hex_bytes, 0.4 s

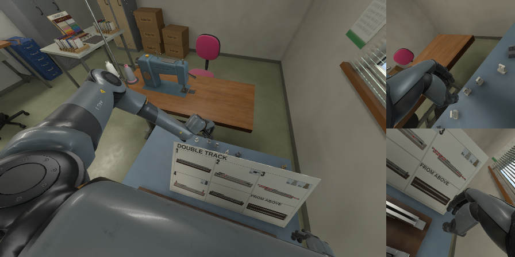R 369 615 -74, 0 100 0, 37 1 93, 29, tips 17 24 123, 26 69 125, 6 70 124, -13 40 66. L 87 649 430, 1 100 -1, -59 -1 -81, 29, tips 17 -24 123, 26 -69 125, 6 -69 124, -13 -40 67. Base. Camera 743, 0 81 59, 100 0 0

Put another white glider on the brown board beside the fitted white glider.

800800800800800800B0F80080080080080080080080080080080080084D7D48FA7FA7E87FEB36800800800800800800800800800800800800800800800
